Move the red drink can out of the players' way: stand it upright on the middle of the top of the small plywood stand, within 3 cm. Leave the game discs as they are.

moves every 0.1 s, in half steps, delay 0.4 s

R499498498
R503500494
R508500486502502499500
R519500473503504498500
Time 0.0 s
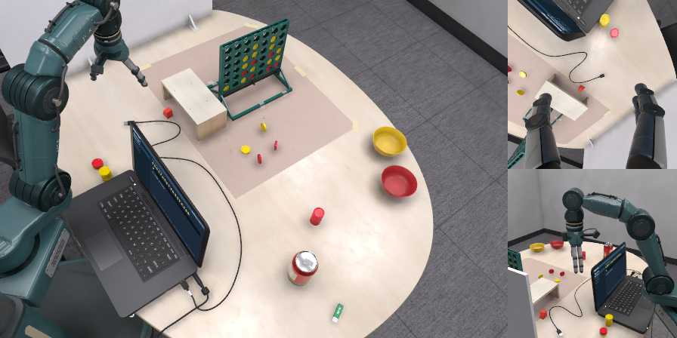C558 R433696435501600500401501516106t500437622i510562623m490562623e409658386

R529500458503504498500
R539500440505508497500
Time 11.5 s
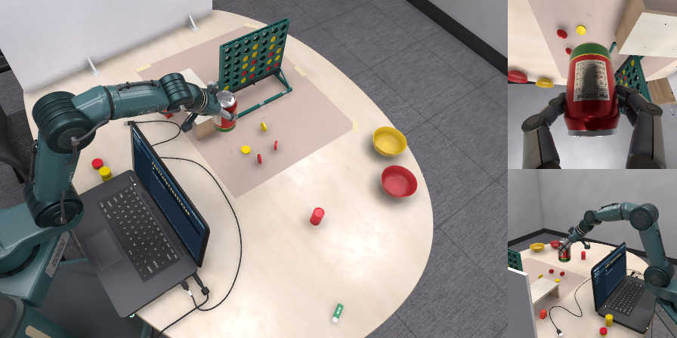C558 R498710430546574549428500569060t500461622i510535623m490535623e426658369

R441518586500492500500
R447526575500494500500
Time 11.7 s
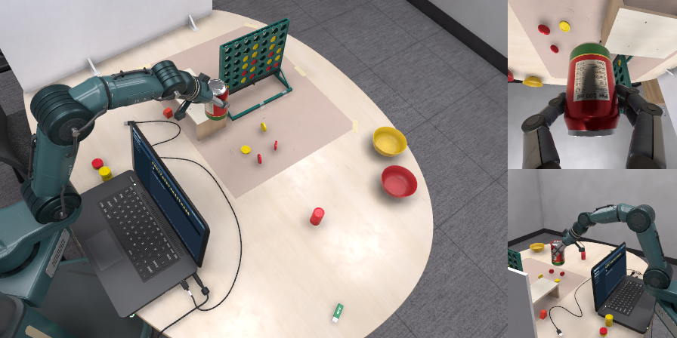C558 R492710440544574550424500566060t500461622i510535623m490535623e424658373

R454532564500494500500
R467536550
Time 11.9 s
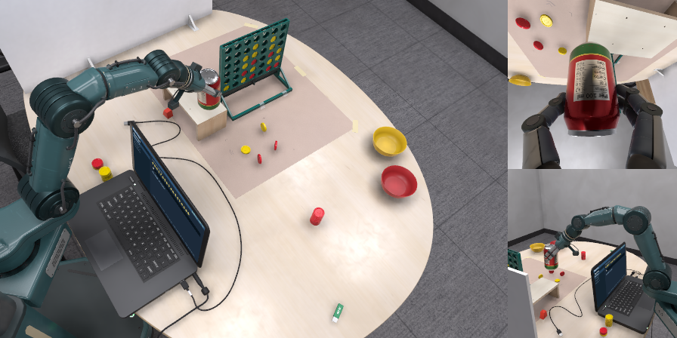C558 R486711450542574552422500563060t500461622i510535623m490535623e423659379

R476538538
R485536523
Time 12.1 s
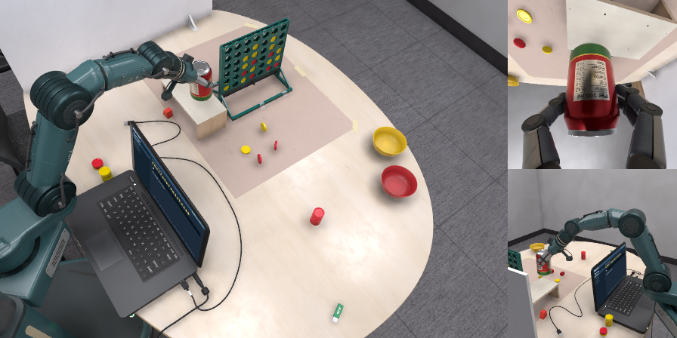C558 R480714459541574553420500561060t500461622i510535623m490535623e421661384

R493532511
R495522503
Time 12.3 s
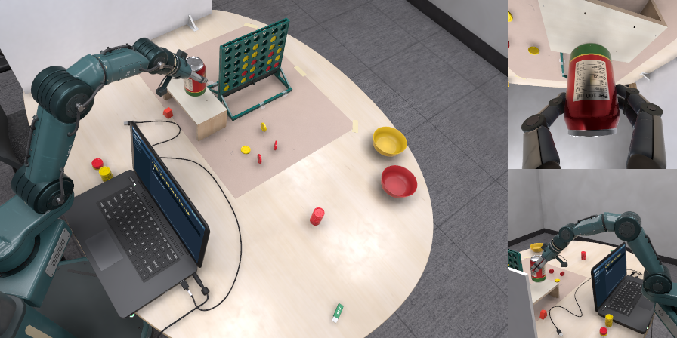C558 R476718466539575554419500559060t500461622i510535623m490535623e420663390

R497512499
R498504497
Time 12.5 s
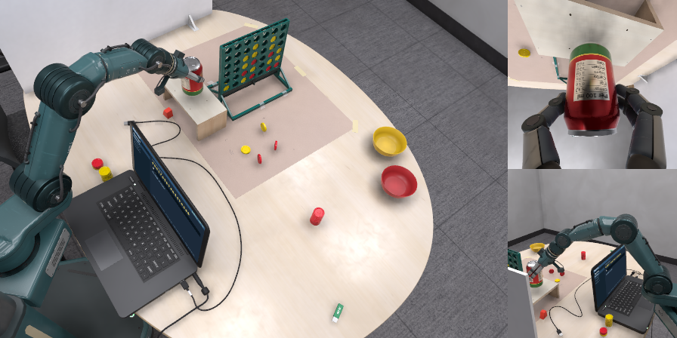C558 R474723470539574554419500559060t500461622i510535623m490535623e419664393

hold
hold
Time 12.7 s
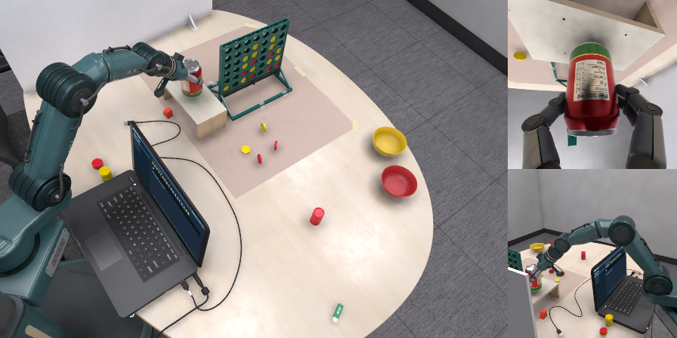C558 R473726471540574554419500559060t500461622i510535623m490535623e419666395

hold
hold
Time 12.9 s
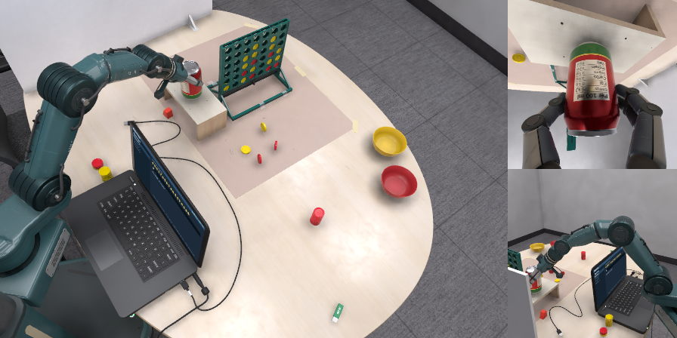C558 R473728471539574554419500559060t500461622i510535623m490535623e419666396

hold
R500494496
hold
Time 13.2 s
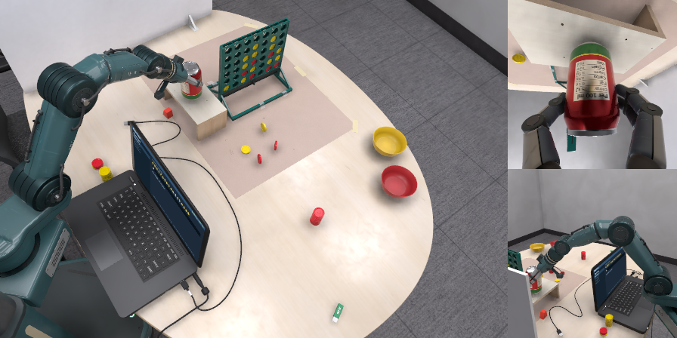C558 R473728471539574554419500559060t500461622i510535623m490535623e419666396

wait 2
R498498497
R498502497
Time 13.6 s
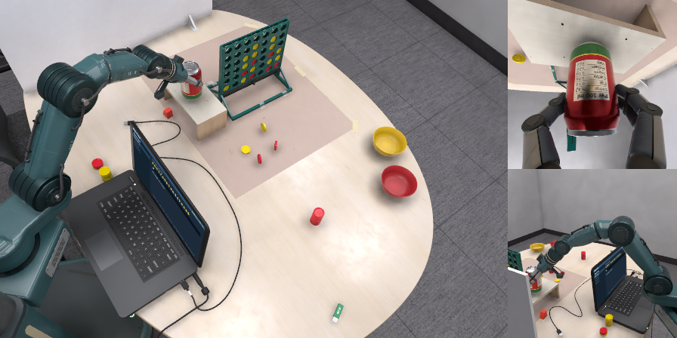C558 R473728471539574554419500559060t500461622i510535623m490535623e420666396

R499506498
R499508498
R499506498
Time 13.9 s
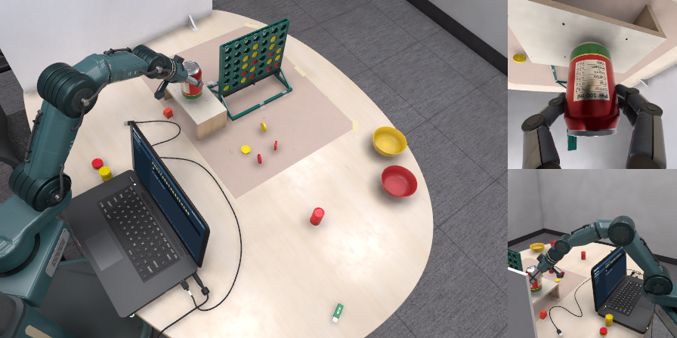C558 R473728471539574554419500559060t500461622i510535623m490535623e420666396

R498506497
R498506497
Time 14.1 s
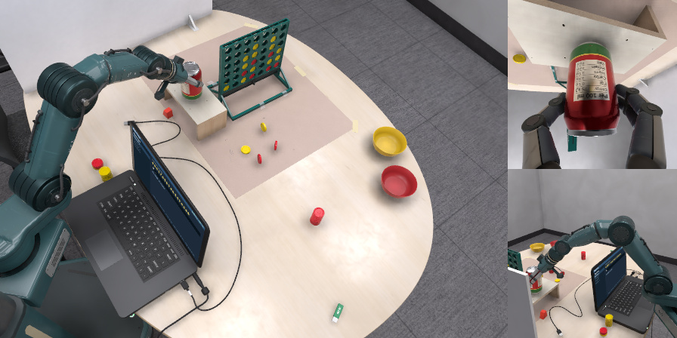C558 R473728471540574554419500559060t500461622i510535623m490535623e420666396

R499496498
R499496498
